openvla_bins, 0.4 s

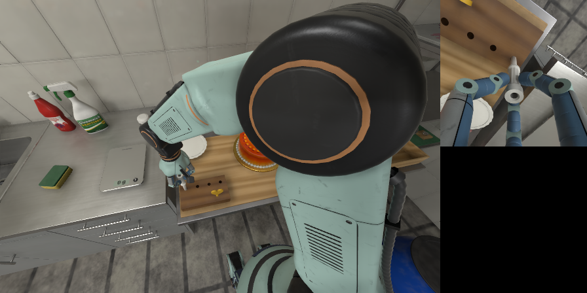R -145 116 588, 0 62 78, -98 17 -13, 15, tips 0 -15 146, 14 8 146, -13 8 146. Base. Camera 686, 0 -62 -79

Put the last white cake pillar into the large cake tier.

128 126 126 128 128 128 0 128 130 127 125 126 127 131 126 127 128 128 128
